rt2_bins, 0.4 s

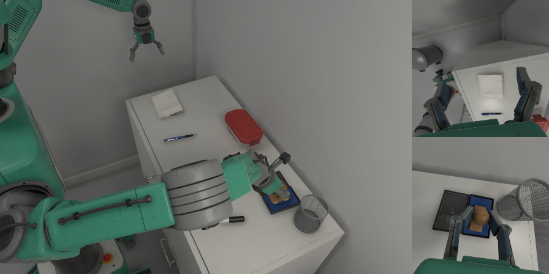R 663 -399 894, 60 -16 -79, -25 -97 0, 28. L 595 379 979, 0 0 -100, 99 -15 0, 116. Base. Camera 161 -704 1709, 38 56 -73, 83 -56 1

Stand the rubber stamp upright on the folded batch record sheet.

0 129 128 141 128 128 128 215 128 128 128 128 128 128 1 128 128 128
